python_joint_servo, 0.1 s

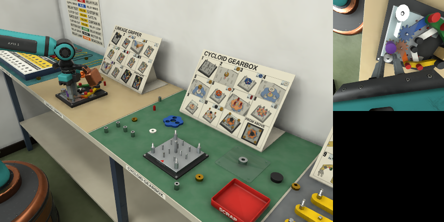R joints 44 -12 118 0 74 36, 397 -323 898, 0 0 -100, 98 17 0, 23. Base. Camera -473 -1258 1498, 77 39 -50, 44 -90 0
arm.servo_j([0.765, -0.202, 2.055, -0.001, 1.288, 0.631])
arm.gripper.move(0.023)
base.move(0.000, 0.000, 0.000)

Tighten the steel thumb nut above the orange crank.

arm.servo_j([0.769, -0.206, 2.059, 0.000, 1.290, 1.243])
arm.gripper.move(0.000)
